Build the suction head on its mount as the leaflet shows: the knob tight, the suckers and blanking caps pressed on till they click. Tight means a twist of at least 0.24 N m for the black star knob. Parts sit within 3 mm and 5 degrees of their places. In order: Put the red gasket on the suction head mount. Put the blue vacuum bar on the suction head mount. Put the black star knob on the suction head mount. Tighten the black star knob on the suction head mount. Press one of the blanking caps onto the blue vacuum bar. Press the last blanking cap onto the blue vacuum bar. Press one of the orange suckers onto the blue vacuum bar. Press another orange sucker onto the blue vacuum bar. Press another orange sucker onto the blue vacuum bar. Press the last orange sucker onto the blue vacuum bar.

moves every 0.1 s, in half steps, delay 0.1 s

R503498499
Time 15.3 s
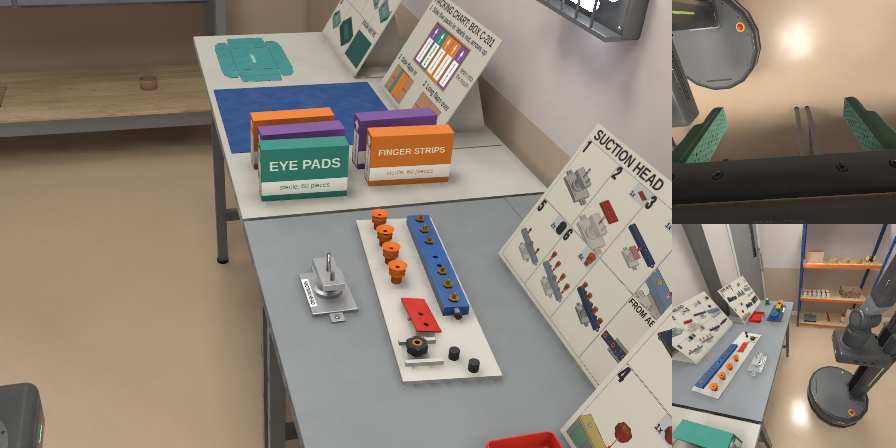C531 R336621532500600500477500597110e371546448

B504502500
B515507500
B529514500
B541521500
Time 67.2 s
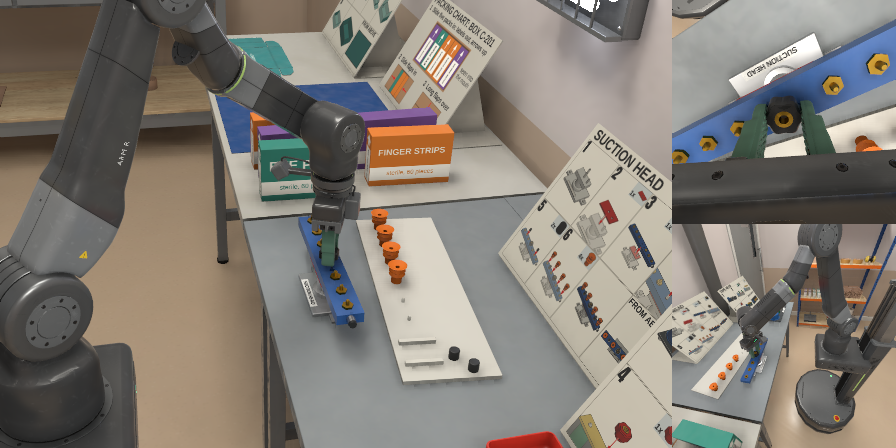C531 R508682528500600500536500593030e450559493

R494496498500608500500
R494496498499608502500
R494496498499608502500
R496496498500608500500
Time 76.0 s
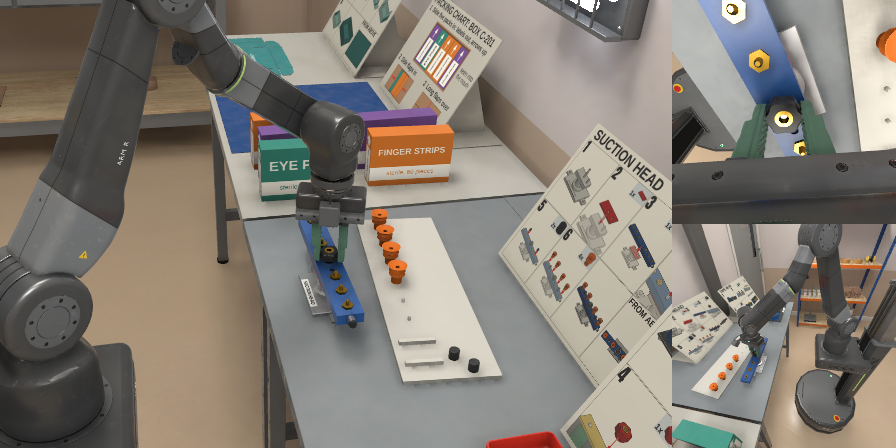C531 R507682527500600500600500491030e450559493

R496496498500500500500
hold
hold
R500500500500492500500
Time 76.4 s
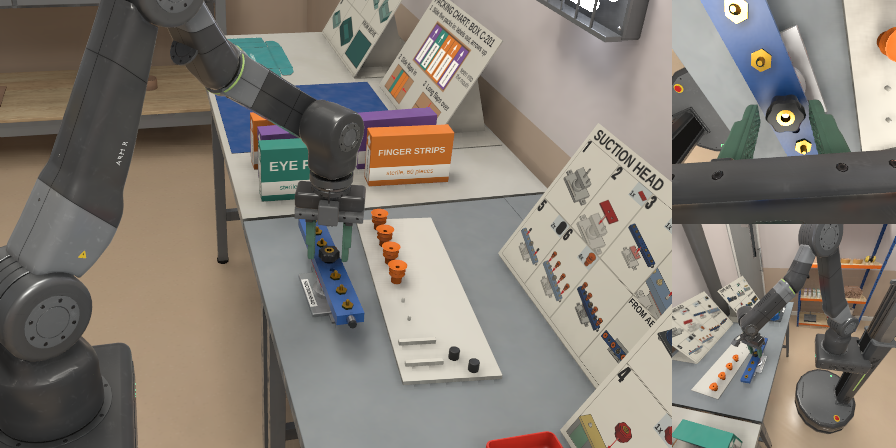C531 R507681527500600500600500491046e450559493

R498500499500454500500
R499498497500414500500
R499498497500396500500
R499498497500392500500
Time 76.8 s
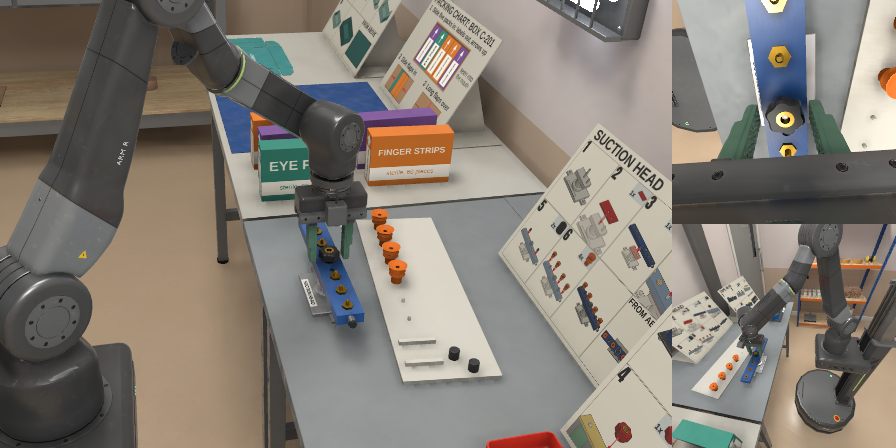C531 R507681528500600500594500533046e450559493

R499500497500392500500
R499498497500392500500
R499498497500392500500
R498498499500392500500
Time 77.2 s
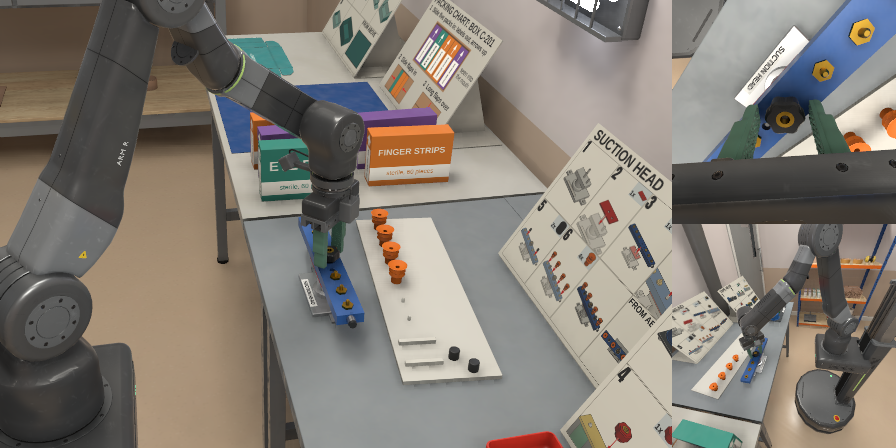C531 R507681527500600499532501595046e450559493

R498498499500392500500
R498498499500392500500
R499498497500392500500
R499498497500392500500
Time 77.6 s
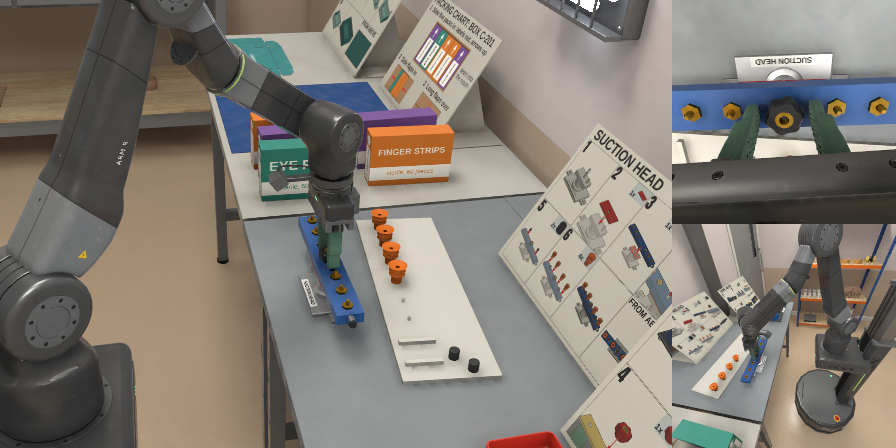C531 R507681528500600500454501589046e450559493

R499498497500392500500
R498498499500392500500
R498500499500394500500
R499498497500394500500
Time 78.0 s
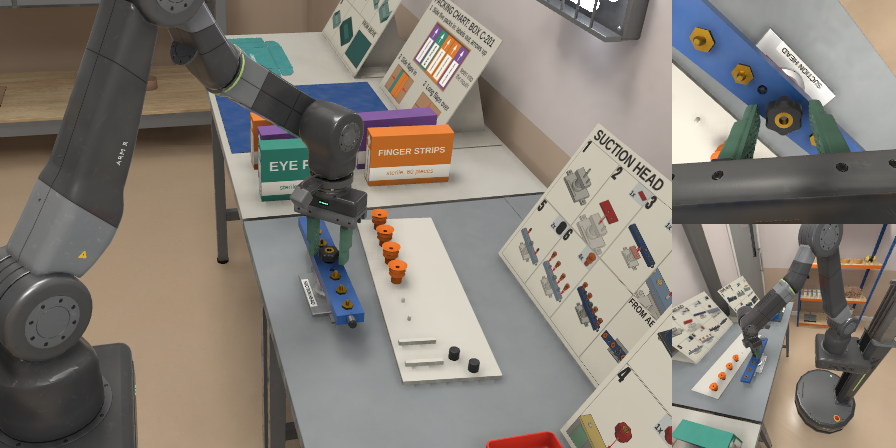C531 R507681528500600500404500528046e450559493

R499498497500392500500
R499498497500392500500
R498500499500392500500
R498498499500392500500
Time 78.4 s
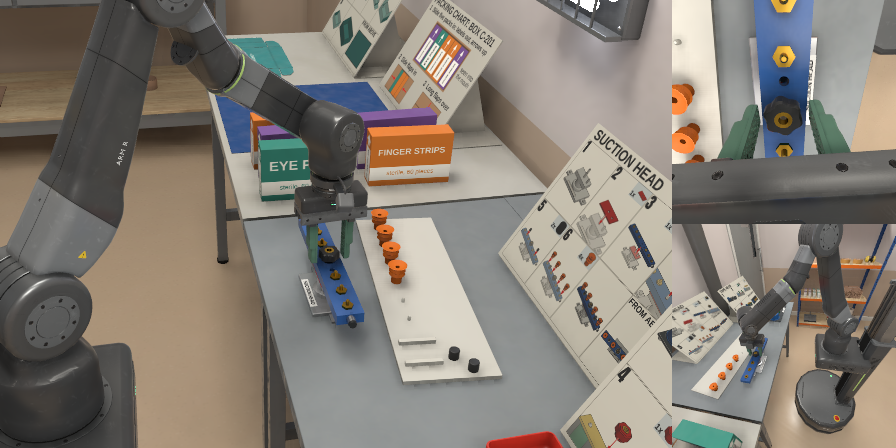C531 R507682528500600500413500451046e450559493

R498498499500392500500
R499498497500392500500
R499498497500392500500
R499498497500392500500
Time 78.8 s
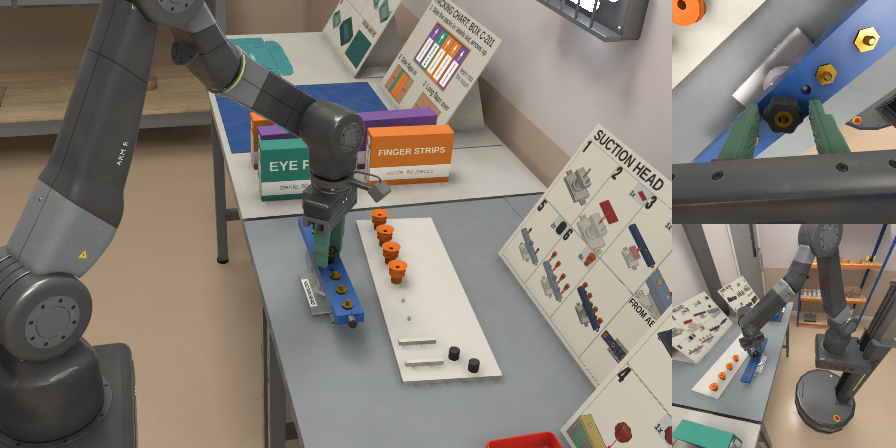C531 R507681528500600500476500403046e450559493

R497498497500392500500
R497498497502400501500
R498498499502436501500
hold
